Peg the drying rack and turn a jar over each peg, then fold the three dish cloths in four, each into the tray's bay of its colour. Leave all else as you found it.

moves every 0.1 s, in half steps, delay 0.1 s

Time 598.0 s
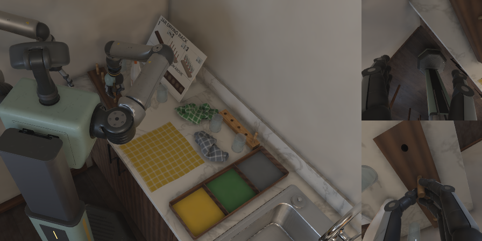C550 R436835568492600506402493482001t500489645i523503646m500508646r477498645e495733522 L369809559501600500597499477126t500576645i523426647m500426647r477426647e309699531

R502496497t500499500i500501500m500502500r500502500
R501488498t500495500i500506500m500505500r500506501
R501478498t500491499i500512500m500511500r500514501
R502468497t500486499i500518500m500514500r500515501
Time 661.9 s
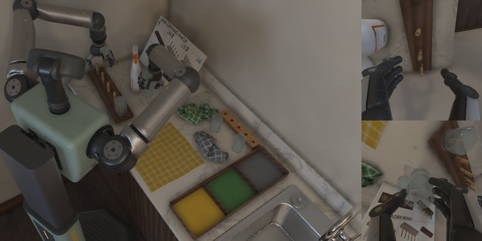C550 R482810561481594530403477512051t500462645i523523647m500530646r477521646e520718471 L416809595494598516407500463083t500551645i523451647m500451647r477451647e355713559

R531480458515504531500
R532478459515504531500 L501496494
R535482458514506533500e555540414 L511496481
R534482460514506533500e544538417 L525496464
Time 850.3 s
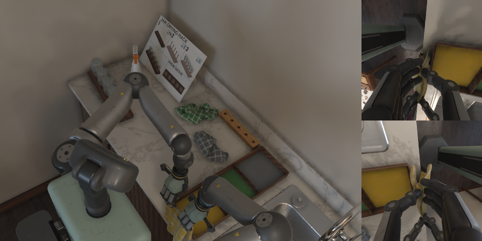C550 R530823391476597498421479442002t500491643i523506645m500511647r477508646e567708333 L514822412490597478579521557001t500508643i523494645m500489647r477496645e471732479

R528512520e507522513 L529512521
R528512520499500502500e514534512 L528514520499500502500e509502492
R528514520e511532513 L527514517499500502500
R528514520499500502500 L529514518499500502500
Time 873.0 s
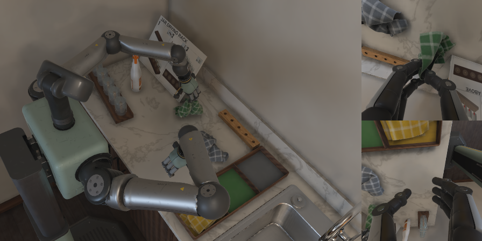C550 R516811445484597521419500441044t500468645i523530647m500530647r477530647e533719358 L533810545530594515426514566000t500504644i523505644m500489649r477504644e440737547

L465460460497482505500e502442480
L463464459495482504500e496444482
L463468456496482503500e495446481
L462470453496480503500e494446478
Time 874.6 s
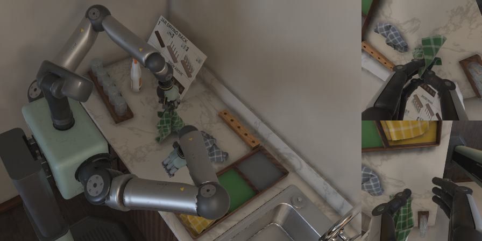C550 R516811445484597521419500441044t500468645i523530647m500530647r477530647e533719359 L507790509517598513403515518000t500504644i523505644m500489649r477504644e432701535

L494498499
hold
hold
hold
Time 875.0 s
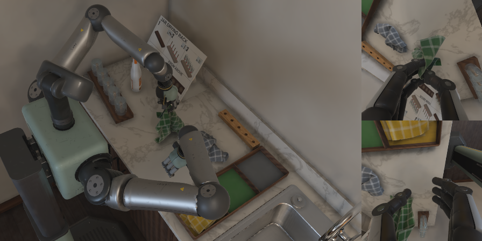C550 R516811445484597521419500441044t500468645i523530647m500530647r477530647e533719359 L506789508517598513402514517000t500504644i523505644m500489649r477504644e432701535

hold
L498498499
L500500500
hold
hold
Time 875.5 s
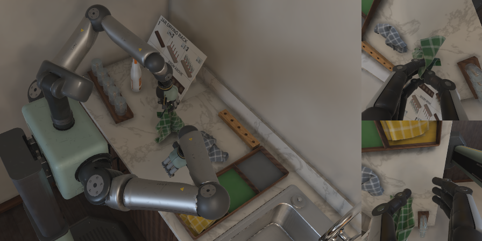C550 R516811445484597521419500441044t500468645i523530647m500530647r477530647e533719359 L507789508517598513402514517000t500504644i523505644m500489649r477504644e432701534

hold
hold
R497496505507500504500t500503500i500497500m500496500r500496500 L497498501498506499500
R498496512513498510500t500504500i500495500m500494500r500494500 L497498501498512499500
R498494520519498515500t500504500 L496498500500518500500
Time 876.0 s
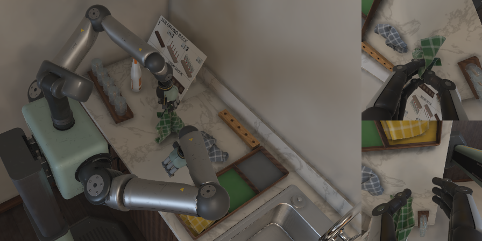C550 R516810445483596523419500441044t500469645i523530647m500530647r477530647e533720357 L507789508517598512403515519000t500504644i523505644m500489649r477504644e432701535

R498492524523498520500t500504500i500495500m500494500r500494500 L496498500500522500500
R497492526525496521500t500504500i500495500 L497498501500524500500
R498490529527496522500t500504500m500497500 L497498501500524500500
R498490529528496523500t500504500i500497500 L496498503500524500500
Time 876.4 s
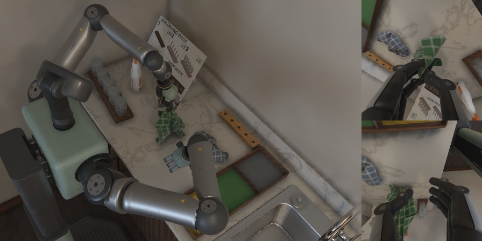C550 R516809450470588537420498439032t500473645i523524647m500523647r477523647e533727350 L507789508519598509407515534000t500504644i523505644m500489649r477504644e430701537

R498492529527496522500t500504499m500497499r500497499 L495498502500526500500
R498492529527498522500t500500501m500499500r500499500e500526488 L496500500500526500500e491498504
R496492528527498522500t500501500m500499500 L497500501500524500500
R495492529528496520500t500505499i500497499m500497499r500497499 L496498503500524500500
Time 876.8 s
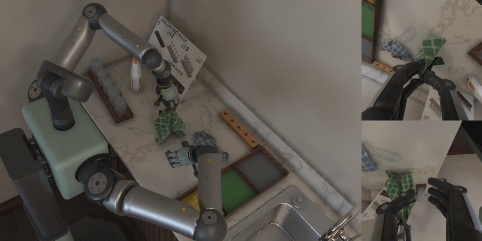C550 R515808457455572552422497437026t500477644i523521646m500520646r477520646e532735346 L507789508520598506415514551000t500503644i523505644m500489649r477504644e428701538

R495492534527496522500t500501500i500499500m500501500r500501500 L497496501498524499500
R490492542527498522500i500500501m500501500r500501500 L496498503498524499500
R485490551527498522500i500501501 L496500503500526500500
R479490557527496522500i500501500 L496500500500526500500
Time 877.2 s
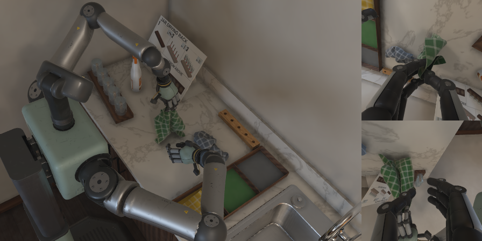C550 R514805466442550565425498434025t500478644i523521647m500520646r477520646e535743348 L507789508521598501428515567000t500503644i523505644m500489649r477504644e426701540

R477490561527496522500 L496498500500524500500
R477490561527498522500 L496498503500524500500
R477490561527498522500e519544552 L497498501500524500500e497496501
R479492554524498518500 L497498501500522500500
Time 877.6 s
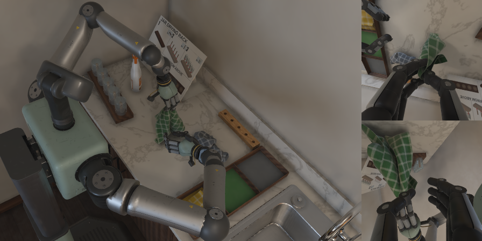C550 R510803478435530570427498432026t500478645i523521647m500521646r477521647e538750355 L507789508521598498440514579000t500503644i523505644m500489649r477504644e425702540

R482492545519498515500 L497498501500518500500
R485494531514500512500 L496498500498512499500
R490494522509500508500 L496498500498508499500
R493496512505500503500
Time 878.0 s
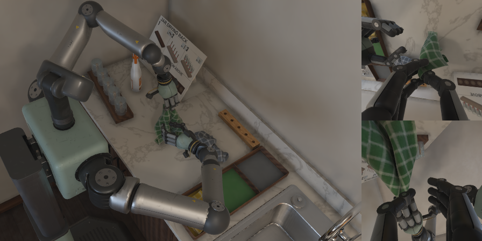C550 R507802488431511571428499431026t500478645i523521647m500521646r477521647e540758364 L507789508520598495451515586000t500503644i523505644m500489649r477504644e424701541

L498498499500502500500
hold
hold
L496500500
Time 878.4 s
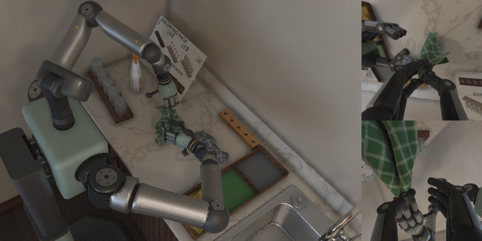C550 R506802489431509572428500431026t500478645i523521647m500521646r477521647e541759366 L507789508520598494453515587000t500503644i523505644m500489649r477504644e424701541

hold
hold
hold
hold
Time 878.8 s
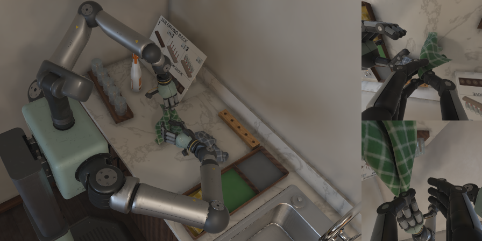C550 R506802489431509572428500431026t500478645i523521647m500521646r477521647e541759366 L507789508520598494453515587000t500503644i523505644m500489649r477504644e424701541

hold
hold
hold
hold
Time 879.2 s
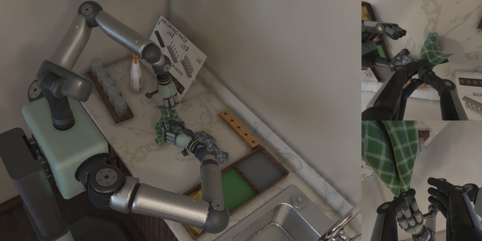C550 R506802489431509572428500431026t500478645i523521647m500521646r477521647e541759366 L507789508520598494453515587000t500503644i523505644m500489649r477504644e424701541

hold
hold
hold
hold
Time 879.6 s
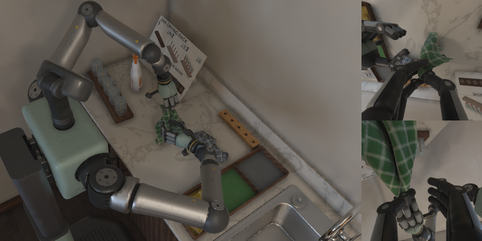C550 R506802489431509572428500431026t500478645i523521647m500521646r477521647e541759366 L507789508520598494453515587000t500503644i523505644m500489649r477504644e424701541

hold
hold
hold
hold
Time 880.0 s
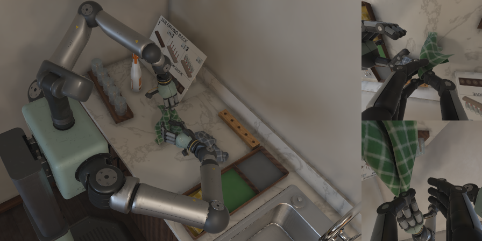C550 R506802489431509572428500431026t500478645i523521647m500521646r477521647e541759366 L507789508520598494453515587000t500503644i523505644m500489649r477504644e424701541

hold
hold
hold
hold
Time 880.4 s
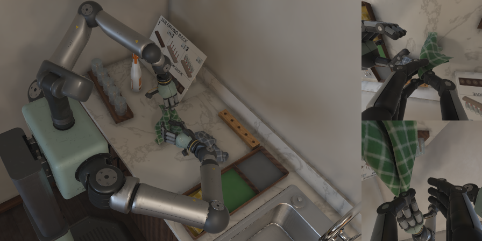C550 R506802489431509572428500431026t500478645i523521647m500521646r477521647e541759366 L507789508520598494453515587000t500503644i523505644m500489649r477504644e424701541

hold
hold
R499498497 L497494501503508499500
R503496495 L497488501505516498500
R505494491500502500500 L497482501505524498500
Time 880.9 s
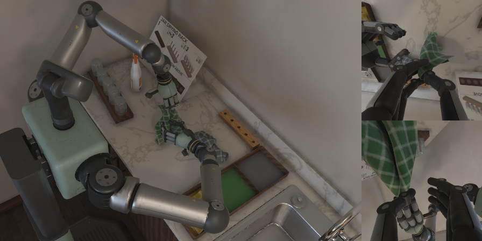C550 R507802489431509572428500431026t500478645i523521647m500521646r477521647e541759366 L507789508520598494456514588000t500503644i523505644m500489649r477504644e424701541

R506494490 L496480503506532497500
R508494491 L496478503508534498500
R508494491 L496476503508534498500e494480485
R508494491500502500500 L498476503509536496500e493480484
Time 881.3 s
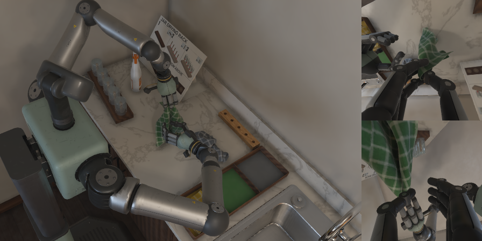C550 R509801487432509572427500431026t500478645i523521647m500521646r477521647e540759363 L506785509521598495476510597000t500503644i523505644m500489649r477504644e422698539

R509494489 L498476503509536496500e492484489
R509494489 L496478503508534498500e494486490
R508494491 L496478503508534498500
R508494491 L496478503508534498500
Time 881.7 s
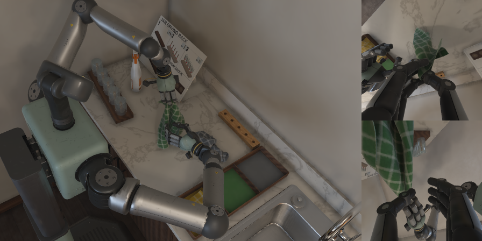C550 R511800485432509573427500432026t500478645i523521647m500521646r477521647e539758361 L507780509522598496503503600000t500503644i523505644m500488649r477504644e420694537

R508492491500502500500 L496478503508534498500
R508494491 L498478503509534496500
R508494491 L498476503509534496500
R508492491 L496476503508536498500
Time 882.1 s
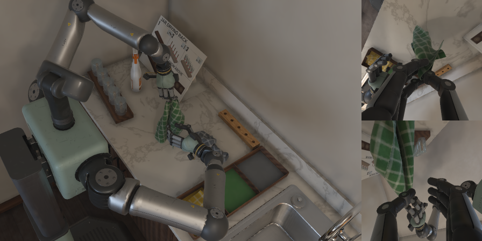C550 R513799483433509574426500433026t500478645i523521647m500521646r477521647e539758358 L507776510523597497529496596000t500503644i523505644m500488649r477504644e418691535

R508492491 L496478503508536498500
R508494491500502500500 L498478503511534497500e494482483
R509494489 L496476503511534497500e493482480
R507494488 L497476501510534499500e495486484
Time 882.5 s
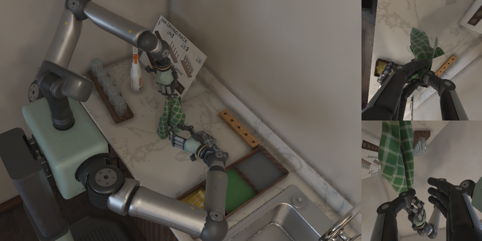C550 R516797480434509574425500433026t500478645i523521647m500521646r477521647e538757356 L507770511524597498556487582000t500503644i523505644m500488649r477504644e415687531

R508494491 L496478503510534499500e497488485
R508494491501502498500 L495478504510534499500e496488486
R508494491 L497478505510534499500e494488485
R508492491 L496478503510534499500
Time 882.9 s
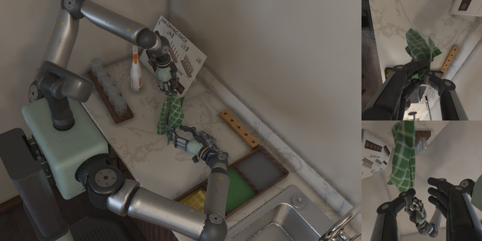C550 R518796478434509575425500434026t500478645i523521647m500521646r477521647e537757354 L507766511525597499573482566000t500503644i523505644m500488649r477504644e413684529

R507492492 L496478503510534499500e498494495
R508490493 L498478503510534499500e501502503
R507490495500502500500 L498484503508532498500
R504492497 L496492503505520498500
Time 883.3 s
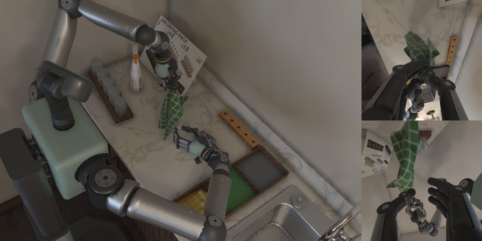C550 R521795476434508575425500434026t500478645i523521647m500521646r477521647e537756352 L507761512525597500587477543000t500503644i523505644m500488649r477504644e412683527

hold
hold
hold
hold
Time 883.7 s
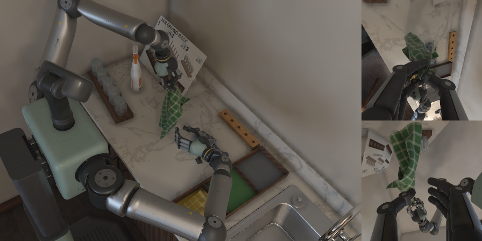C550 R522794476435508576424500435026t500478645i523521647m500521646r477521647e537756351 L507761512526597500591475535000t500503644i523505644m500488649r477504644e411682527

hold
R496498503
hold
R495498502
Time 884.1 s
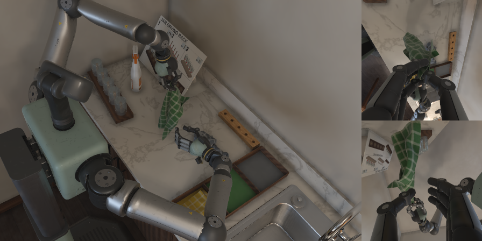C550 R522794476435508575424500435026t500478645i523521647m500521646r477521647e537756352 L507761512526597501591476535000t500503644i523505644m500488649r477504644e412682527

hold
hold
R497500501
hold
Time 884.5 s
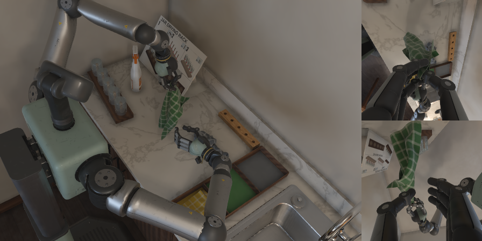C550 R521794476435508575424500435026t500478645i523521647m500521646r477521647e537756352 L507761512526597501591476535000t500503644i523505644m500488649r477504644e412682527

hold
hold
R500492500 L497498501504516500500
R504486500 L496498503510530499500e506502501
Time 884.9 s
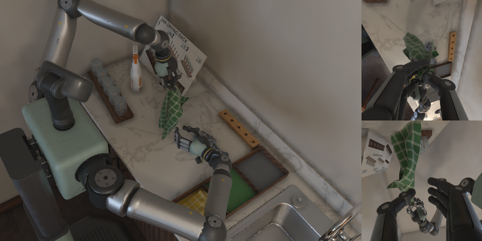C550 R521794476435508575424500435026t500478645i523521647m500521646r477521647e537756352 L507761512526597500591475533000t500503644i523505644m500488649r477504644e412682527

R506484501 L496498503510534499500e505506507
R503486502 L496498503510534499500
R503486502 L495498504512534500500
R504486500 L495498504512534500500
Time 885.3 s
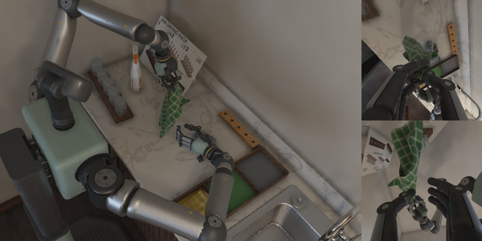C550 R523791477435508575424500435026t500478645i523521647m500521646r477521647e537755352 L507761513527596502596473506000t500503644i523505644m500488649r477504644e411683527

R504484500 L496498503510534499500e504504505
R505484503 L496498503510534499500e507510513
R504484505 L497500505512534500500
R503484504 L497500505512534500500
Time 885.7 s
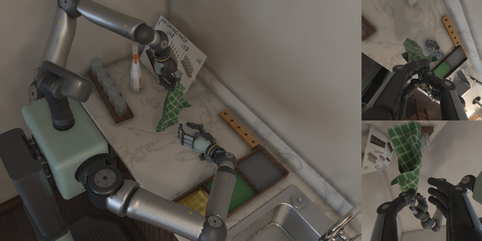C550 R525788477435508576424500435026t500478645i523521647m500521646r477521647e537754352 L507760513527596503594474479000t500503644i523505644m500488649r477504644e411683528

R503484502 L496498503512534500500
R504484500 L496496500512534500500e504504500
R503486502 L496496503512534500500e508510507
R505486503 L497498505512534500500
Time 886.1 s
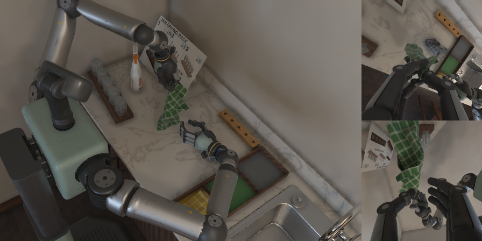C550 R527785477435508576424500435026t500478645i523521647m500521646r477521647e537753352 L507760514528596504585477453000t500503643i523505644m500488649r477504644e411682527

R504484505e504490509 L497500505511534501500
R503484502 L496500503511534501500
R503486502 L496498503512534500500e505502503
R503486502 L495498502513534501500e507510508
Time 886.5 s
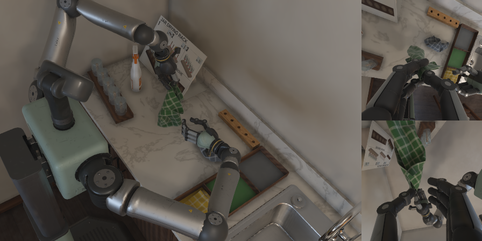C550 R528782478435508576424500435026t500478645i523521647m500521646r477521647e537752352 L507761515529596506570483431000t500502643i523505644m500488649r477504644e411682527

R503484502 L496498503512532502500
R503484502 L498500503512532502500
R503484502 L496498503511534501500
R503486502 L495498504511534501500
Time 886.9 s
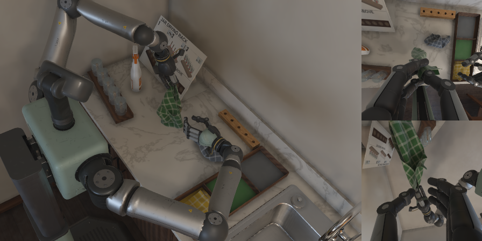C550 R530779478435508576424500435026t500478645i523521647m500521646r477521647e537751353 L507761515529595508551492414000t500502643i523505644m500488649r477504644e411682527

R503486502 L495498504511530501500e503502502
R501488503 L496498503509524500500e508510511
R501492503 L497500501507518499500
R499494502 L496500503504512500500
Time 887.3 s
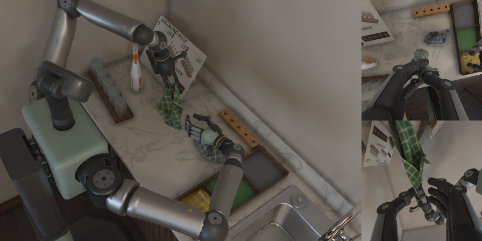C550 R531777479435508576424500435026t500478645i523521647m500521646r477521647e537751353 L507760516530595508531499405000t500502643i523505644m500488649r477504644e411683528

L496498500
hold
hold
hold
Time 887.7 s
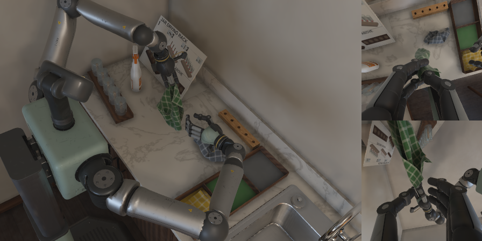C550 R531776479435508576424500435026t500478645i523521647m500521646r477521647e537750353 L507760516530595509527500404000t500502643i523505644m500488649r477504644e411683528

hold
hold
hold
hold
